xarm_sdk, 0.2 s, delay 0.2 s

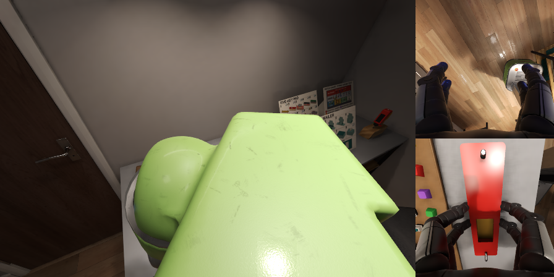R 130 -389 31, 0 1 -100, -37 93 1, 50, tips 18 -33 146, 18 33 146, -18 33 146, -18 -33 146. L 455 547 159, 0 0 -100, 0 -100 0, 126, tips 18 74 147, 18 -74 147, -18 -74 147, -18 74 147. Base. Head -85 40. Camera 39 -83 775, 7 -77 -64, -100 -9 0
right.set_servo_cartesian([130.0, -388.8, 31.3, 179.6, 0.1, -158.1])
right.set_gripper_position(334)
right.move_thumb(18.3, -32.7, 145.9)
right.move_index(18.4, 32.8, 146.1)
right.move_middle(-18.4, 32.9, 146.1)
right.move_ring(-18.4, -32.7, 146.0)
left.set_servo_cartesian([455.3, 547.0, 159.4, 179.9, 0.1, 0.0])
left.set_gripper_position(850)
left.move_thumb(18.4, 74.0, 146.6)
left.move_index(18.4, -74.1, 146.5)
left.move_middle(-18.4, -74.1, 146.5)
left.move_ring(-18.4, 74.1, 146.5)
base.move(0.0, 0.0, 0.0)
head.move(-85.0, 39.7)

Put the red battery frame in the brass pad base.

right.set_servo_cartesian([129.9, -388.1, 22.6, 179.7, 0.1, -158.0])
right.set_gripper_position(236)
right.move_thumb(18.3, -20.7, 143.9)
right.move_index(18.4, 14.9, 142.1)
right.move_middle(-18.4, 14.9, 142.1)
right.move_ring(-18.4, -14.7, 142.0)
left.set_servo_cartesian([455.3, 546.9, 159.5, 180.0, 0.1, 0.0])
base.move(0.1, 0.0, 0.0)
